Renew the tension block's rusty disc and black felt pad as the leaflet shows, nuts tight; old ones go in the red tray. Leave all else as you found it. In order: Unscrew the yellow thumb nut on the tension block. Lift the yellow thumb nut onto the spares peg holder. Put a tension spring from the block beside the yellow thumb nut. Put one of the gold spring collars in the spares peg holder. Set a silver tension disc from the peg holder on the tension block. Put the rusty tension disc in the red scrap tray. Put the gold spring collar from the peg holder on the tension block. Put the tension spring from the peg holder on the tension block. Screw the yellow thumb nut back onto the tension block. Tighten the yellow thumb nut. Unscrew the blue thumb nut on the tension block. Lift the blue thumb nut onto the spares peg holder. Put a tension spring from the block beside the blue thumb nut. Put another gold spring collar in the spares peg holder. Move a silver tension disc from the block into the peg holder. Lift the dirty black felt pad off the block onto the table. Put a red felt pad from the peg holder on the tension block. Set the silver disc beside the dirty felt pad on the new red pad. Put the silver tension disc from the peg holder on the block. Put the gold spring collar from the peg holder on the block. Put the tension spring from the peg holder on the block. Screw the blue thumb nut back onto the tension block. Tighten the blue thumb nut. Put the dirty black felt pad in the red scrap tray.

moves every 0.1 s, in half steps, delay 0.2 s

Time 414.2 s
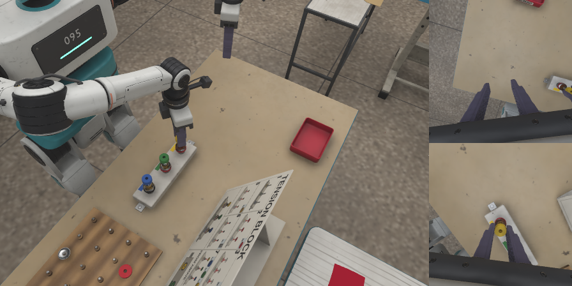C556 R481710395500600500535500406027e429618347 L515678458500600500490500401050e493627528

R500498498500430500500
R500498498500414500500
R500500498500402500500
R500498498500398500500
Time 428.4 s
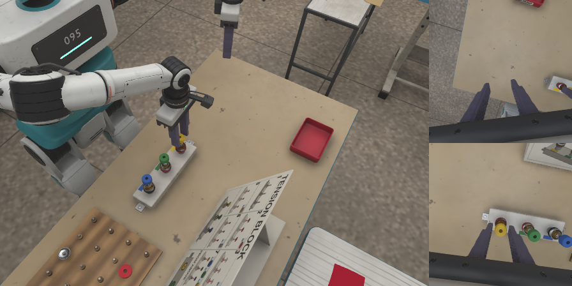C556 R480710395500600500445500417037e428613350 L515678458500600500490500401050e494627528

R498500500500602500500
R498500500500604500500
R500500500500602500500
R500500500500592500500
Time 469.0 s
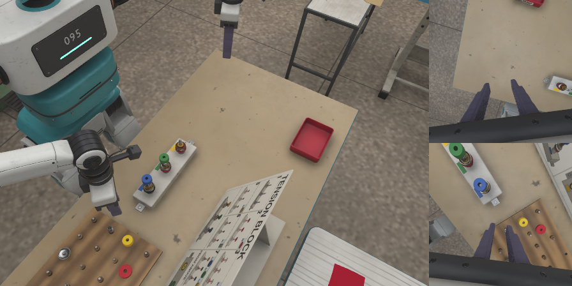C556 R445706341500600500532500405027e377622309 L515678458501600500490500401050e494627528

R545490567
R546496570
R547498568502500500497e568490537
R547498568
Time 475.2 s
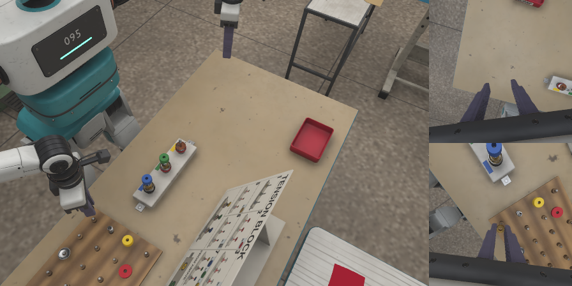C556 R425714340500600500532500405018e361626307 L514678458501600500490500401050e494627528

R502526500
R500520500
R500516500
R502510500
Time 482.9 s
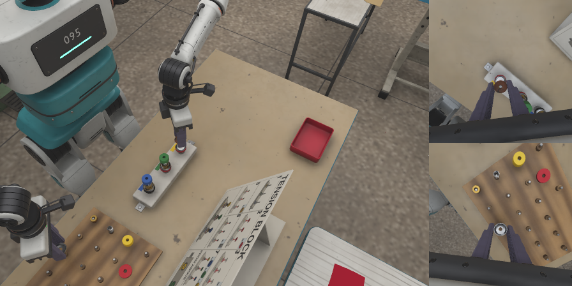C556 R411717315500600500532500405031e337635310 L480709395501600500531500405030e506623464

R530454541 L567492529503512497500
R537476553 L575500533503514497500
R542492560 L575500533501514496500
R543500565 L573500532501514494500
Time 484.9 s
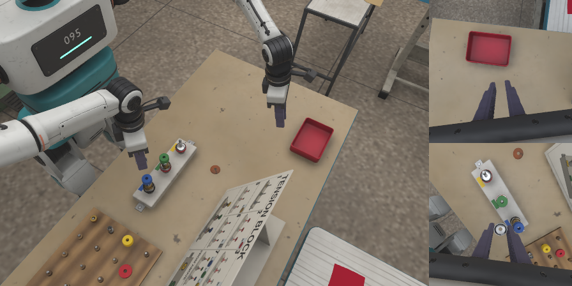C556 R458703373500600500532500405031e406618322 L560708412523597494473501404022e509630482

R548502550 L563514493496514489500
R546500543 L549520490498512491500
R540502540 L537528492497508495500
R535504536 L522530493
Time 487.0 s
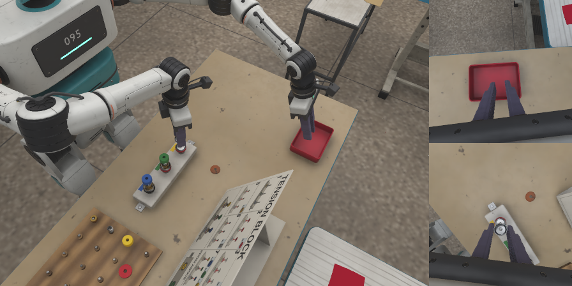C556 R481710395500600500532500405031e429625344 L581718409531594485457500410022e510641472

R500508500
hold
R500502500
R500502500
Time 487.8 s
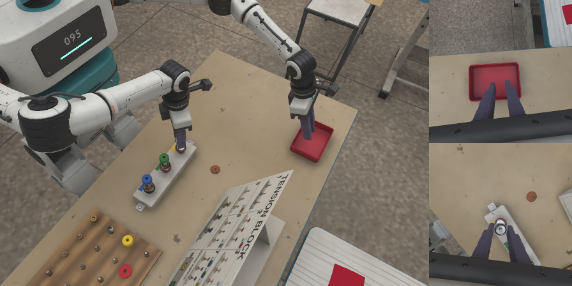C556 R481712395500600500532500405031e429626344 L581718409531594485457500410022e510641472

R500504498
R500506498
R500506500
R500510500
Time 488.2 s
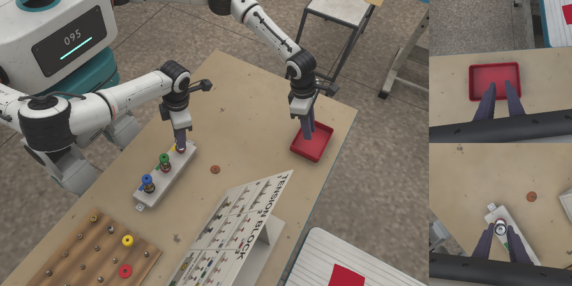C556 R481712395500600500532500405031e429625344 L581718409531594485457500410022e510641472

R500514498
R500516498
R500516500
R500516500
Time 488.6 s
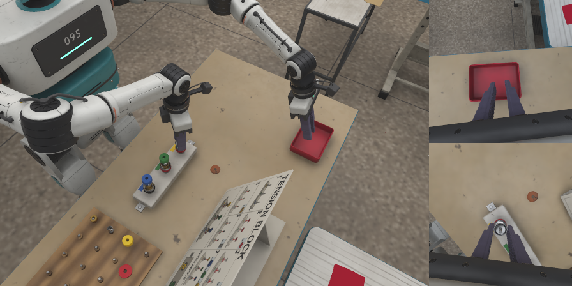C556 R481715395500600500532500405031e429627344 L581718409531594485457500410022e510641472

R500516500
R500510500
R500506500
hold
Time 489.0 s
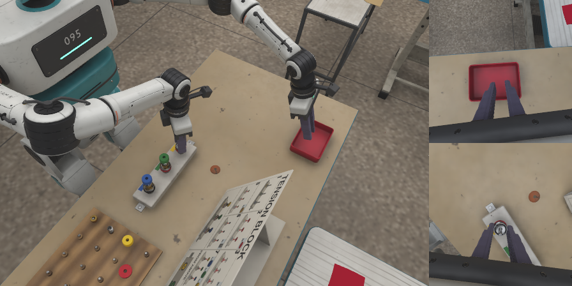C556 R481718395500600500532500405031e430629344 L581718409531594485457500410022e510641472

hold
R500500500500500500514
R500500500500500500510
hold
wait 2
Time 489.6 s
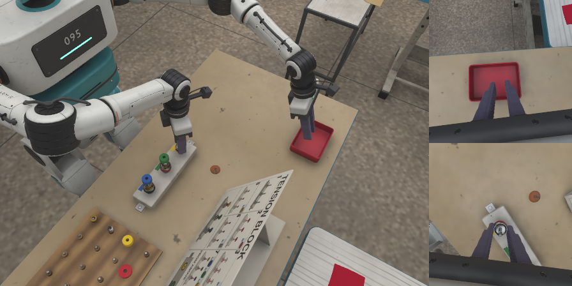C556 R481719395500600500532500405031e430629344 L581718409531594485457500410022e510641472

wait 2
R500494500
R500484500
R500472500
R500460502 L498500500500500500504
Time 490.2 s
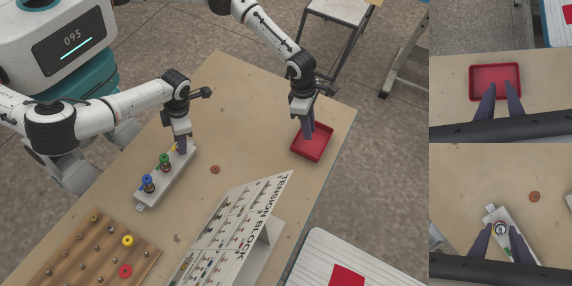C556 R481718395500600500532500405041e430629344 L581718409531594485457500410022e510641472

R500446500 L492498498500498500500
R495438495500500500503 L486496497502496502505
R475452476 L473494492503494505500
R457472454 L460494487503490507505e499480496
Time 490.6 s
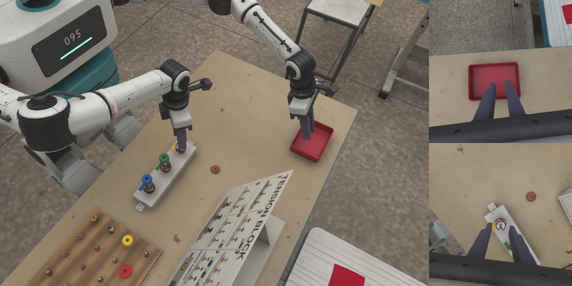C556 R481710395500600500532500405041e429624344 L581718409532594485457500410022e510641473

R447488441500500502495 L446492484502486509500
R442498440500500502494 L435488480504484511506
R440502440 L427488478505482513500
R440504440e440490446 L422490475503480513504
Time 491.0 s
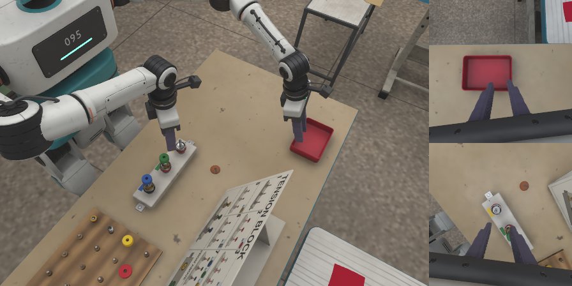C556 R473702386500600500532500405044e420619335 L572717406528595489464500407032e510637473

R442502440 L422492473503480513500
R442500440 L422496473503480513500
R440502438 L422502471501478513500
R440502438500500502497 L425504469502478511500
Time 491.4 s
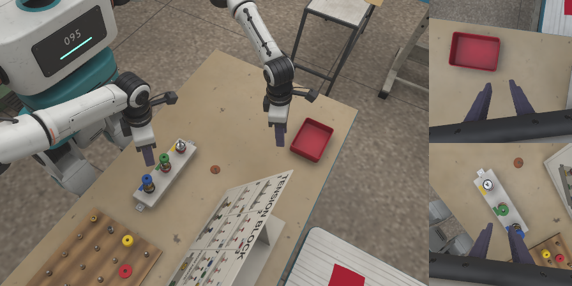C556 R459703373501600500532500405038e407618322 L556714401521598496478500402042e509633470

R440506438 L424508471502478511500
R440514438 L424512471500478510505e495494478
R443520442 L424512471500478510500
R446524447500500500497e427514478 L422510471500478508500
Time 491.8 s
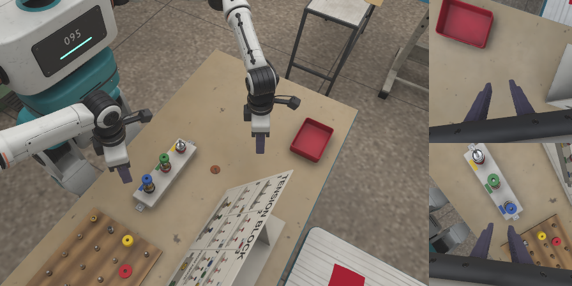C556 R446703360500600500532500405035e389620313 L539715395513599500495501400042e508633465

R450528448500500502507 L424508471498478508500
R453528451 L431506470498480510505
R457530456 L436510474498482510497
R463532461498500500500 L442514475498484508500
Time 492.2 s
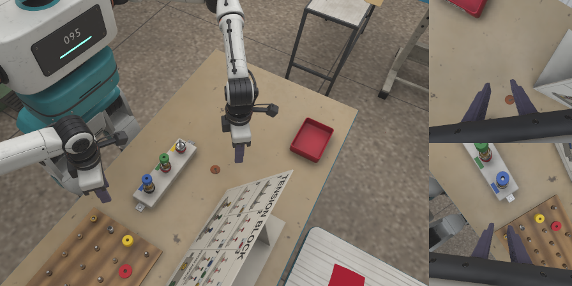C556 R434708348500600501532501405032e372623307 L522717389507600501512500401047e507632460

R473536474 L457524482499488506500
R483540484500500500503 L472532488499492504500
R493540492 L487536495
R501534496500500500496 L497532497500498500500
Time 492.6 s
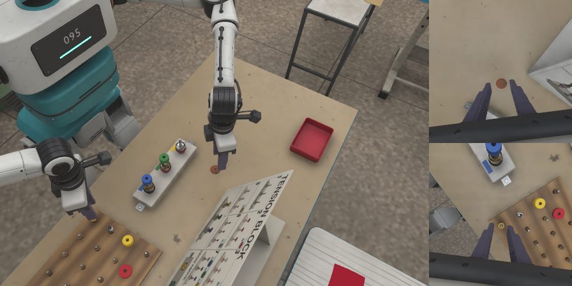C556 R425716339500600500532500405032e361629306 L509720383501600501524500403044e506634456

R500528498 L500528498
R500524500 L500524500
R500516500 L500516502
R500510500 L500510502
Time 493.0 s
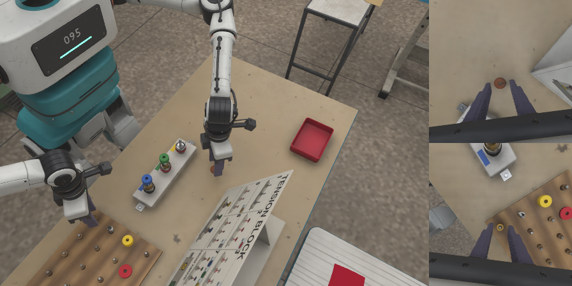C556 R425723338500600500532500405031e361632306 L507728383500600501526501404044e505638454

hold
L502502500
hold
hold
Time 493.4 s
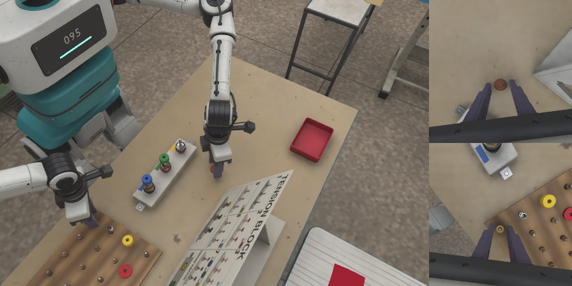C556 R424726338500600500532500405031e362633305 L507730383500600501526501404044e505639454

R500500500500500500484 L500502500500500500503
L500504500500500500496
L498506500
L498506500500500500492
hold
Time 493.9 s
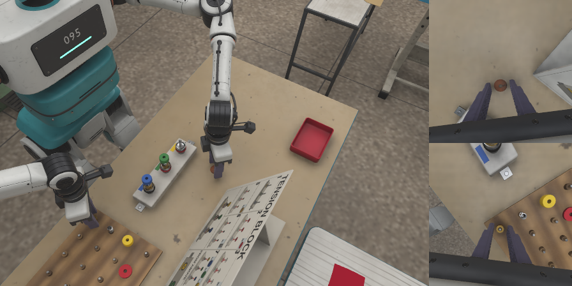C556 R424726338500600500532500405031e362633305 L508731383500600501526501404047e505640454

L500502500
L500502500
hold
hold
L500502502500500500483
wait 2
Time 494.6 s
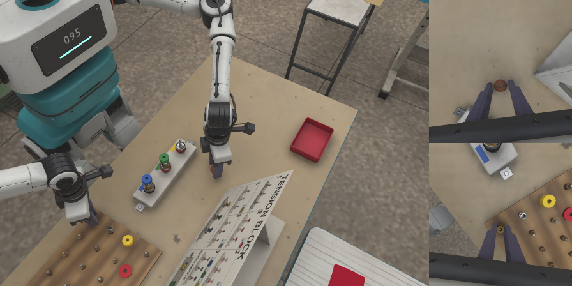C556 R424726338500600500532500405018e362633305 L507732383500600501526501404038e505640454

L500502500
R502500500
hold
hold
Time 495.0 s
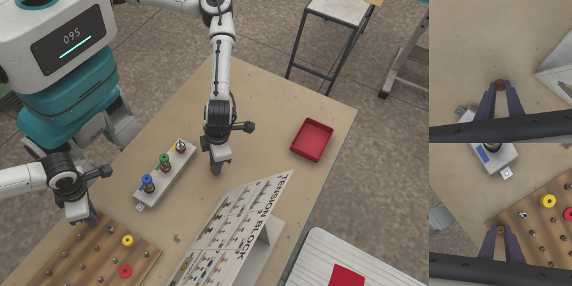C556 R424726338500600500532500405018e362633305 L507731383501600501526500404021e505640454

hold
L500510500500500500517
hold
hold
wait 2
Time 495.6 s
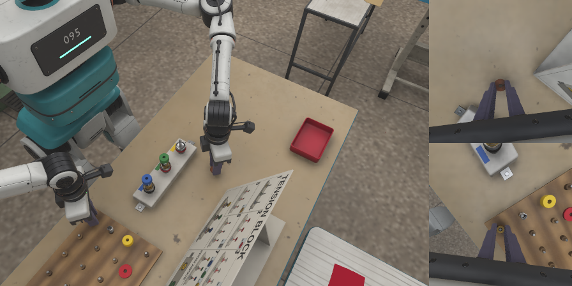C556 R424726339500600500532500405018e362633305 L507731383501600500526500404032e505640454

hold
hold
L500504498
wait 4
L500504498500500500497
hold
hold
L500504498500500500496
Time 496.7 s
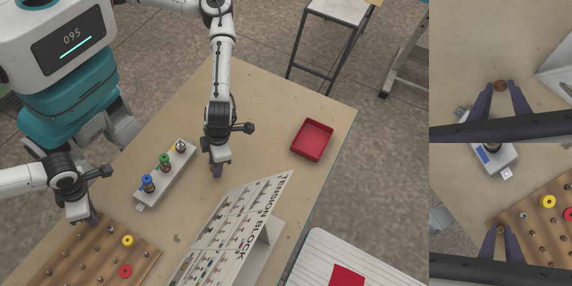C556 R425726339500600500532500405018e362633305 L507732383500600501526501404038e505640454

hold
L500504500500500500497
hold
L500504500500500500497
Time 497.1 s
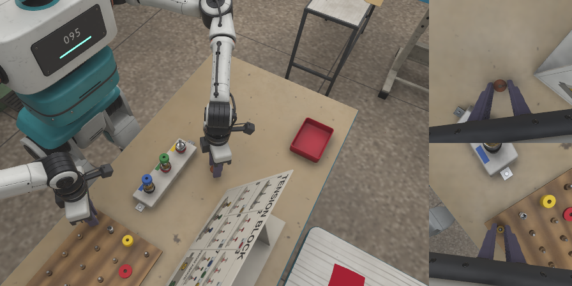C556 R425726338500600500532500405018e362633305 L507732383500600501526500404031e505640454

hold
L500506500500500500497
hold
hold
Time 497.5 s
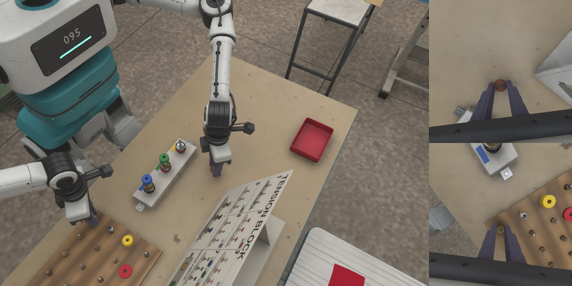C556 R425726339500600500532500405018e362633305 L507731383501600501526500404027e505640454

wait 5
L502508500500500500509
hold
hold
hold
L500506500
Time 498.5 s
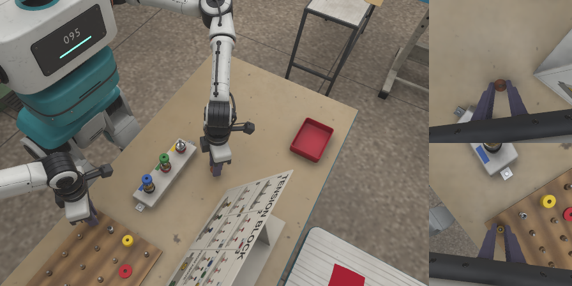C556 R424726339500600500532500405018e362633305 L507731383501600500526500403027e505640454

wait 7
L500506500500500500497
L500506500500500500496
L500506500500500500508
hold
hold
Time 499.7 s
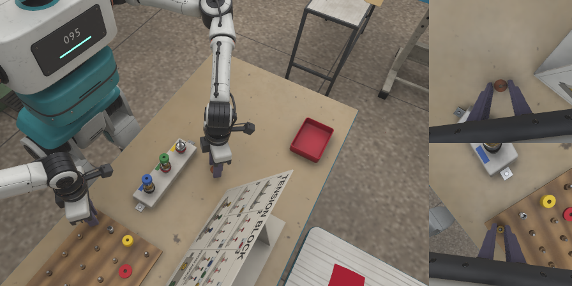C556 R425726338500600500532500405018e362633305 L507732383500600501526500403036e505640454

L500506500
L500506502500500500497
hold
hold
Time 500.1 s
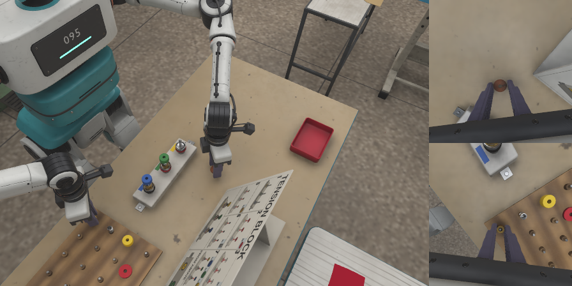C556 R425726338500600500532500405018e362633305 L507732383500600501526500403034e505640454

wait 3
L500504500
hold
L500502500500500500503
L500500500500500500503
L500498500500500500503
L500498500500500500503
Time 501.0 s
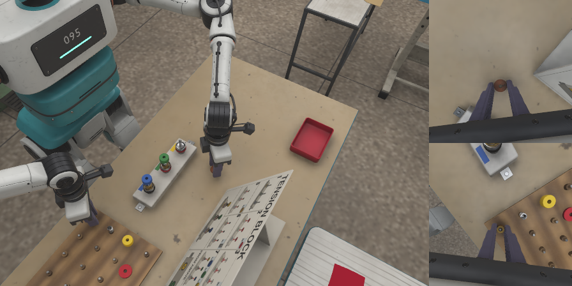C556 R425726338500600500532500405018e362633305 L507732383500600501526501403031e505640454

L500496500500500500497
L500494500
L500494498
L500494498
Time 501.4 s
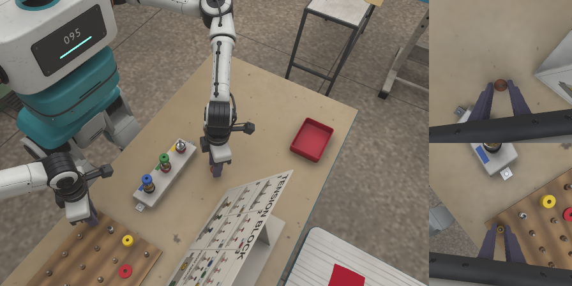C556 R425726338500600500532500405018e362633305 L507731383500600501526501403034e505640454

L500494500
L500494500e500490502
L500494500e500490502
Re504492501 L500496500e500494500
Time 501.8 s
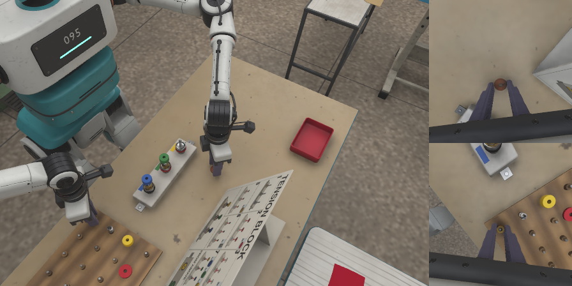C556 R425726338500600500532500405018e362633305 L507730383500600501526501403031e505640454

L500498500500500500503
hold
hold
hold
